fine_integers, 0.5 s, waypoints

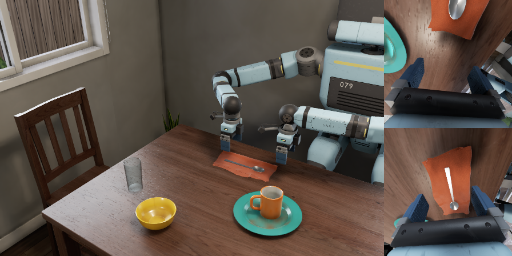R 576 -385 101, 0 0 -100, -100 -5 0, 92. L 557 -150 115, 0 0 -100, -99 -11 0, 94. Camera 1816 351 939, -70 -53 -47, -59 81 -3
57612,-38494,10085,-22738,21597,10,9189,55655,-14988,11469,23343,-20980,9,9400

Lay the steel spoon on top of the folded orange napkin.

58457,-46296,12620,-22765,21679,25,9355,55662,-14982,11480,23342,-20983,9,9400
